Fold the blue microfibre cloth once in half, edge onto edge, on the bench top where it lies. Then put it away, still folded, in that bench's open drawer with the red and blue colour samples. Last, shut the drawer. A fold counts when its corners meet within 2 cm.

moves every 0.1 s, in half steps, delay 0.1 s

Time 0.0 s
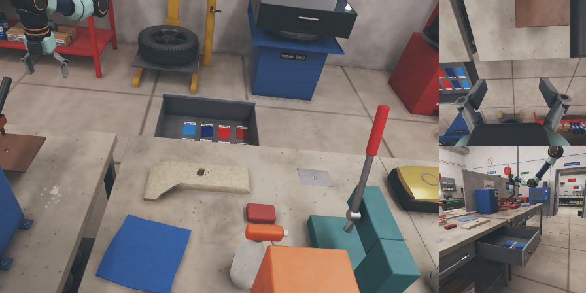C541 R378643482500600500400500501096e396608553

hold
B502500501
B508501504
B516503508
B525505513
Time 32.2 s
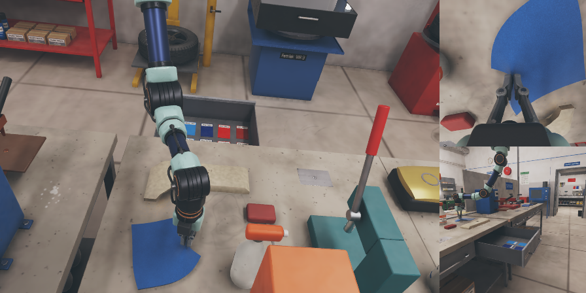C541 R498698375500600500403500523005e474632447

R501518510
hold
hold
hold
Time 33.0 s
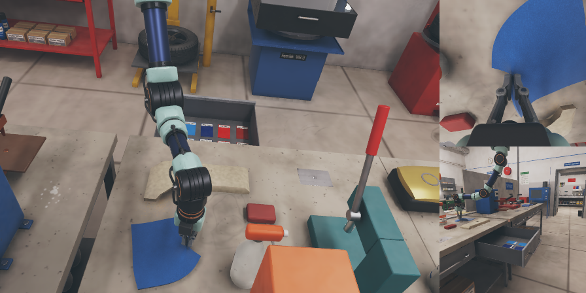C541 R499698375499600500403499523005e474632447

hold
hold
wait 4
R501508505501500498540
R502502504501500498540
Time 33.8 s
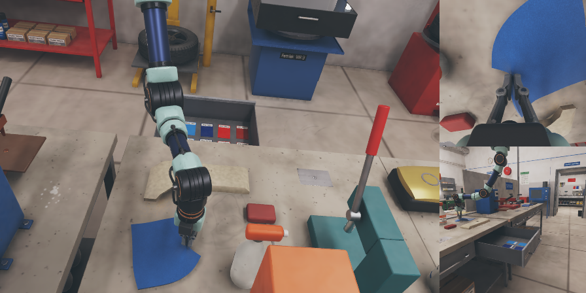C541 R499698375499600500403500523005e474632447

R503498502500500500540
R505488499498500499540
R505470499498500499540
R501458498500500500540
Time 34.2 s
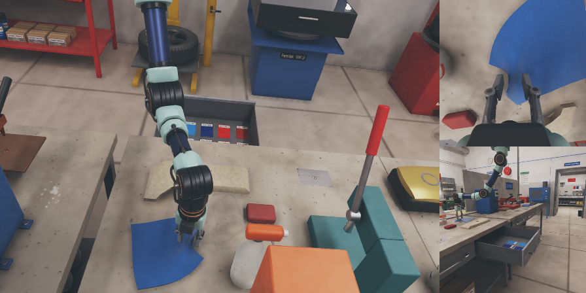C541 R500695376500600500403500523050e474633448

R500472500500500500531
R500490500
hold
hold
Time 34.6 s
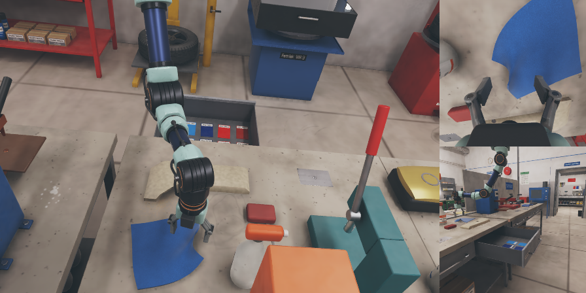C541 R500691376500600500403500523081e474633448

R501502498500522500477
R503504495500544500500
R504504493500562500500
R504504493500572500500
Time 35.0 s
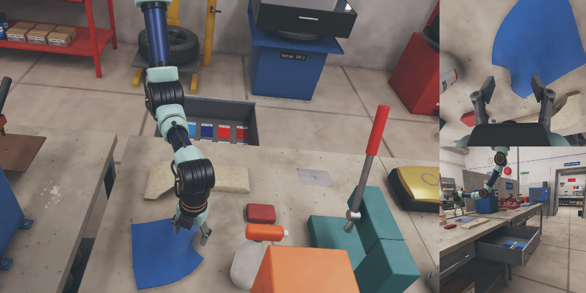C541 R500692375500600500413500550059e475632447

R504506493500576500500
R507508492500578500500
R507510492500578500500
R505518496500570500500
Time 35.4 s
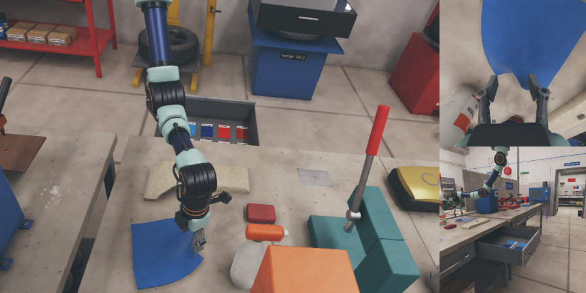C541 R502693373500600500456500590058e476631445

R502536497500542500500
R502550497500514500500
R501544498
R500528500
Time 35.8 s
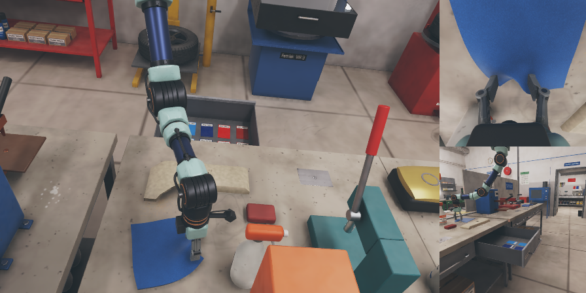C541 R502702372500600501474499597058e477629442

R500516500
R500510500
R499508502
hold
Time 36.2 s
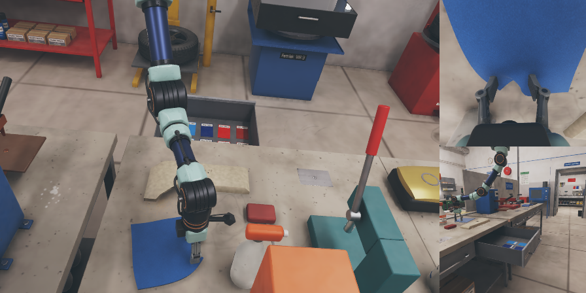C541 R502704372500600501474499597059e477629442

hold
R499512502498500499516
R499516502
hold
hold
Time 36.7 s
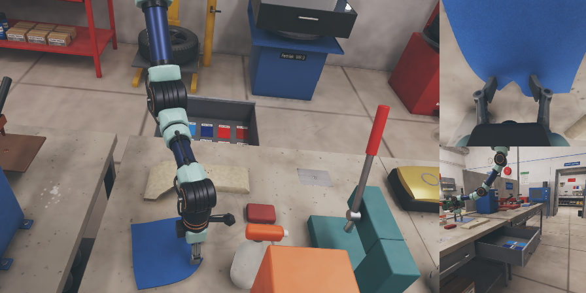C541 R502705372500600500474500597072e477629442

hold
hold
hold
hold
R499510502500498500512
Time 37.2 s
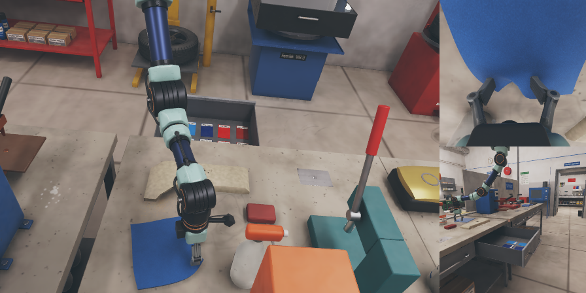C541 R502706372500600500474500597075e477629442

R499514502
R500512504
hold
hold
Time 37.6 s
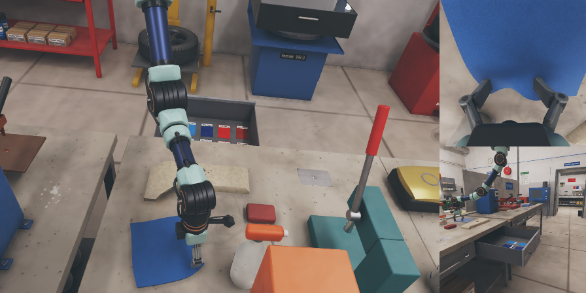C541 R502707372500600499473501596088e477629442

hold
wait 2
R493480500
R482458499
R456458492
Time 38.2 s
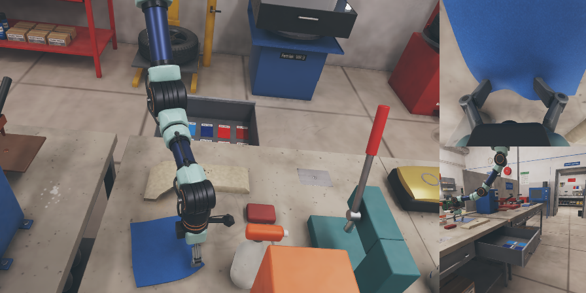C541 R502705372500600499473501596088e476629443

R430468488
R428478487502500501500
R442486488
R460492492
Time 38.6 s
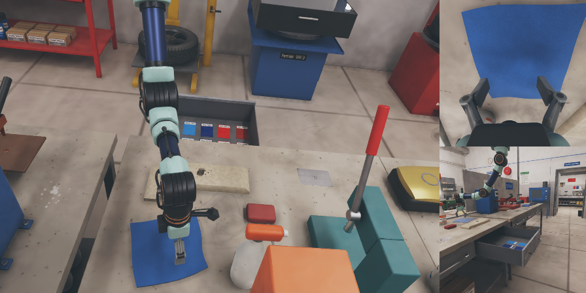C541 R488697370500600500473500596089e469631444

R474494496
R487498499
hold
R500500500
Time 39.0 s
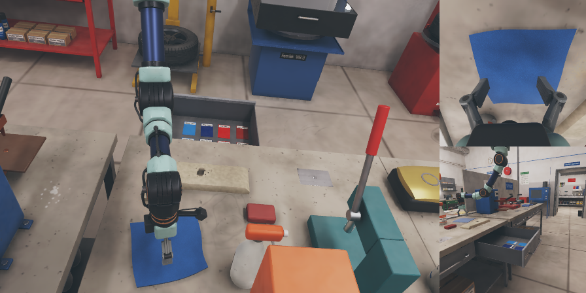C541 R483696369500600500473500596089e468631444

hold
R497500501
R481508500
R462516501
R447522503500498500500
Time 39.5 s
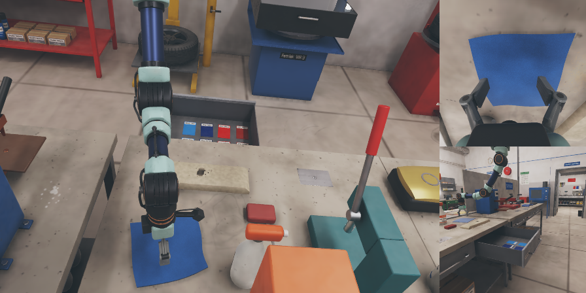C541 R479698369500600500473500596089e467632444

R442528503
R454532503500498500500
R474530501
R488526500
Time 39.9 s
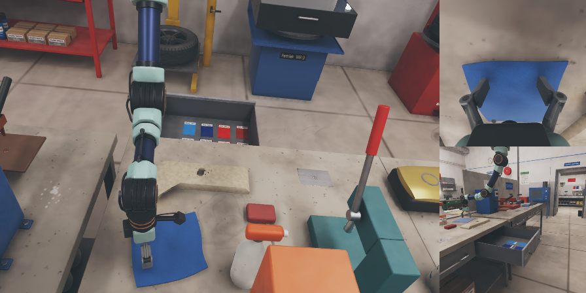C541 R469705369500600500472500596089e463632444

R496518500
R489510503500504500500
R475506506500510500500
R457506509500516500500
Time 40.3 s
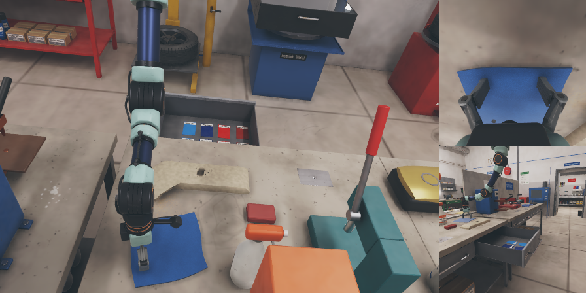C541 R466707369500600500475500597090e462632444

R442506512500522500500
R431506514502526501500
R428504515501526503500
R428504515501522503500
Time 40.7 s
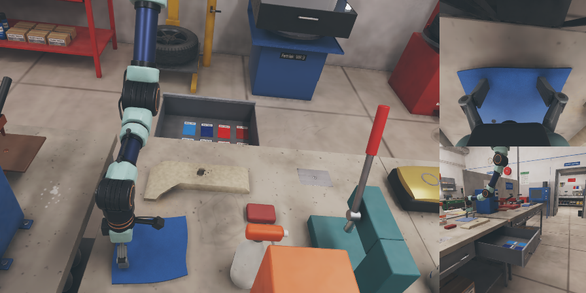C541 R453707371500600500493500600090e456633446

R431506514502518501500
R443506513500510500500
R454504510
R474504508502502501500
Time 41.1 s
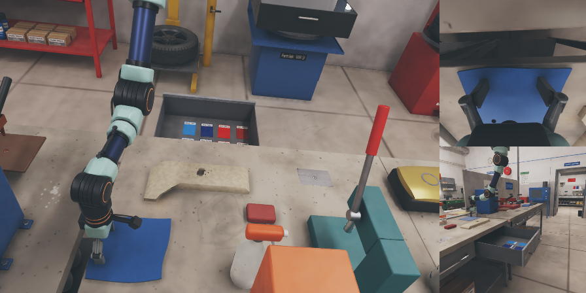C541 R441707373501600499501501600090e453634447

R491502504
R500482504
R500464504
R500470500
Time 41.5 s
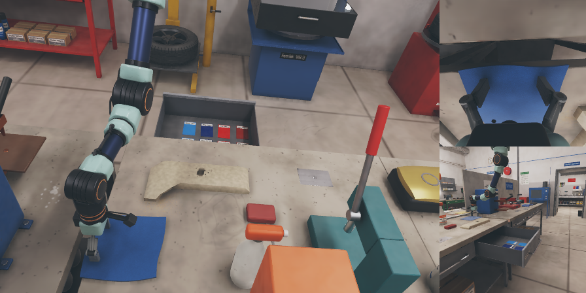C541 R439703374500600500501500600089e452634449

hold
hold
hold
R497496501495482497475
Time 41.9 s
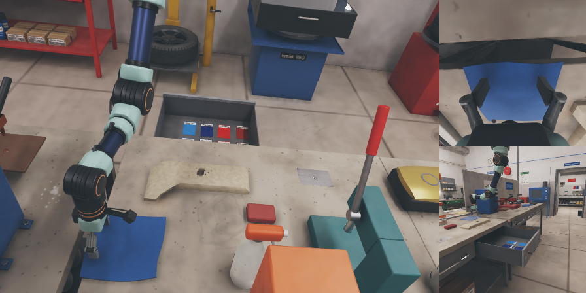C541 R439701373500600500501500600089e452634448

R493492500490462494500
R489490503488450493500
R490488501486442489500
R489488503484436488500
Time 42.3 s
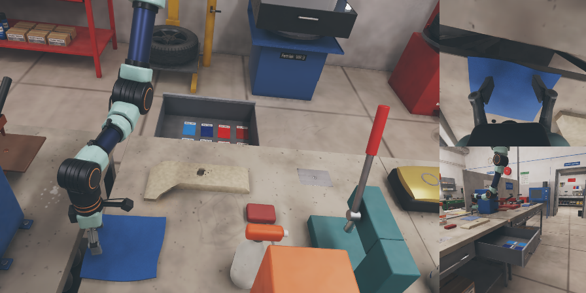C541 R437699374508599492467510594065e450636452

R487488502483436490500
R489490503483436490500
R490490501484436488500
R490492501486438489500
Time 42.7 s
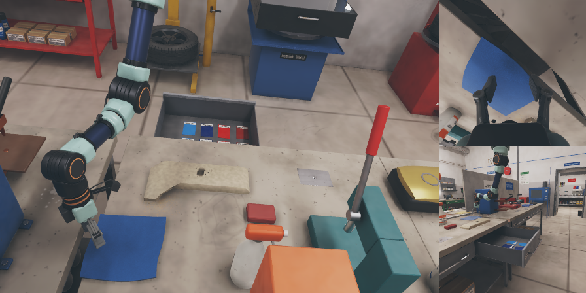C541 R435697374522597487428525565064e447636454

R490494501486438489500
R491500504486438485500
R489506503490440482500
R489512503494448483500
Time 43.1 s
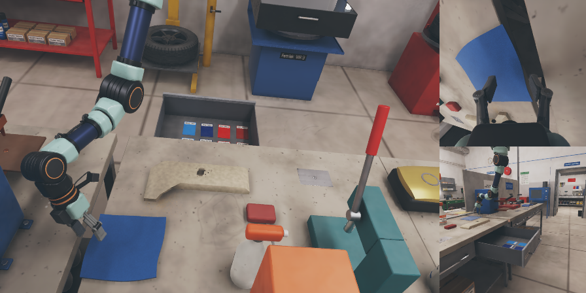C541 R433697375538592491411539523064e441633449

R495514501496460484500
R496512502497472489500
R497508501499484495500
hold
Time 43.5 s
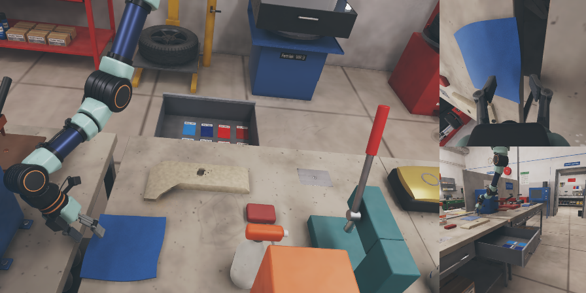C541 R432699375547588499412547502064e436627442

R500500500500498500500
hold
hold
R509510501500500504500
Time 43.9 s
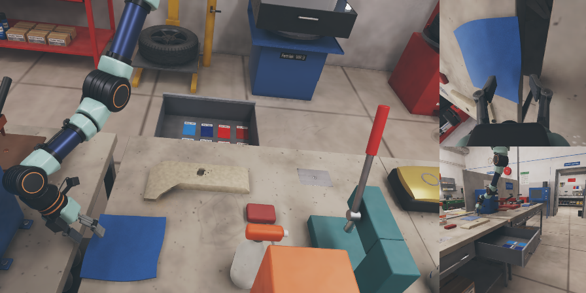C541 R432699375547588499412547501064e436627442

R517520499500500507500
R522526499501500510500
R517526499501500510500
R516524500
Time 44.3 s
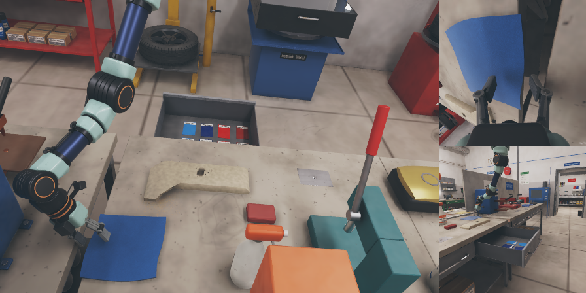C541 R436705375541591500409541501064e439628442

R513520501
R512514500
R512512500
hold
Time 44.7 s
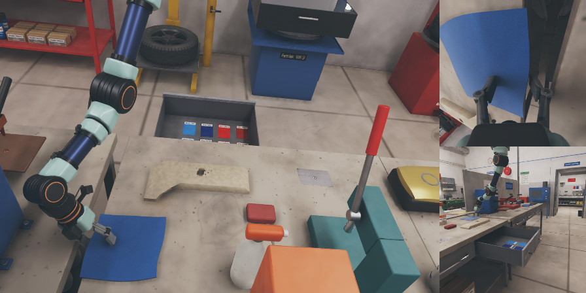C541 R438708375541591500409541501064e440628442

R500502500
R492502502
R486500501
R490492501
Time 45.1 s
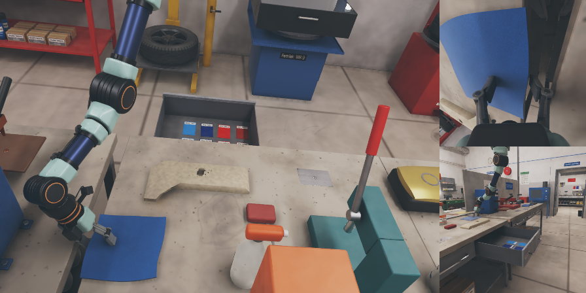C541 R437708375541591500409541501065e439628441

R500482500
R509478501499500497500
R512474500499500495500
R513472498501500491500
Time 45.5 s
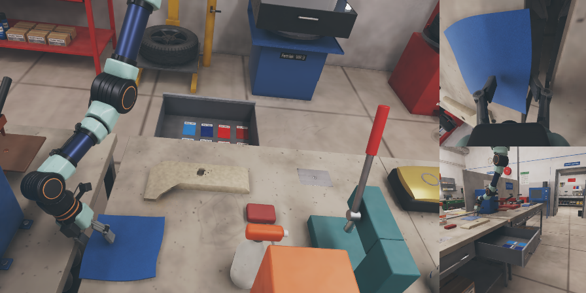C541 R438703375542591499409542501064e440630444

R514472499500500488500
R513474498500500488500
R512480503501500491500
R510484499
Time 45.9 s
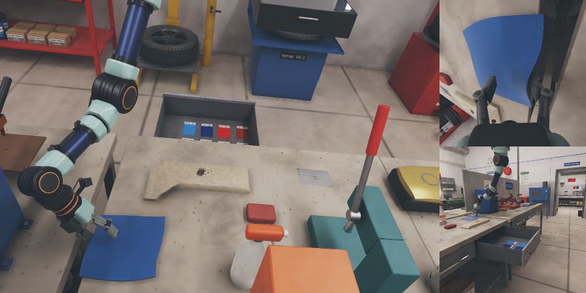C541 R441698375549587499413549501064e440630445

R507492500
R503496499501500498500
hold
hold
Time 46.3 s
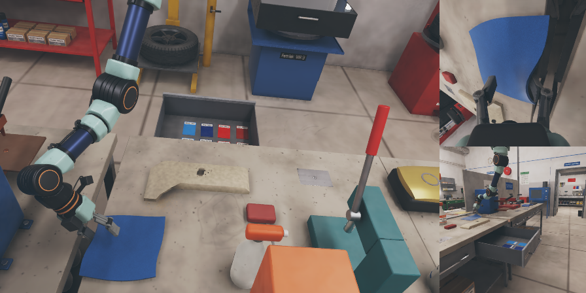C541 R442697375550587500413550501064e441630445

hold
R496504500498500499460
R494508499500500500460
R496506500501500503460
R497502501500500504460
